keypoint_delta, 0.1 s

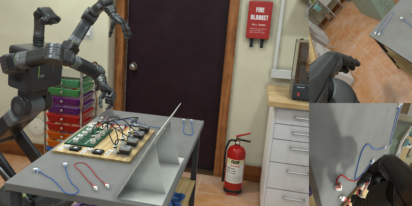R -236 577 2105, -19 58 -79, 96 26 -4, 6, tips 15 32 123, 15 63 124, 7 43 73, -10 40 66, -21 39 59. L -203 237 2459, 0 100 0, -88 0 48, 96, tips 15 12 123, 21 -106 124, 4 -106 125, -13 -107 122, -28 -104 102. Base. Camera 1498, 1 25 97, 100 -5 0

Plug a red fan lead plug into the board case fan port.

R501514500492496499500500499t500496501i500503501m500501500r500500501l500500501 L501500500 B500500500
